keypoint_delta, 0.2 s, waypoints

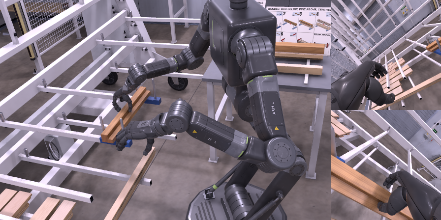R -307 957 1515, 2 100 -2, -93 3 37, 47, tips 15 13 124, 23 76 125, 7 75 125, -10 41 58, -22 40 53. L -174 726 915, -33 94 9, 89 34 -29, 60, tips 15 -9 124, 21 -84 125, 4 -84 125, -12 -85 122, -27 -87 109. Base. Camera 1076, -6 54 84, 99 10 0

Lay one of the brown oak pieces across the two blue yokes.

R501500500495499502504499498t501501500i501501499m500501500r500500502l501499506 L500500500500500500500500500 B500500500
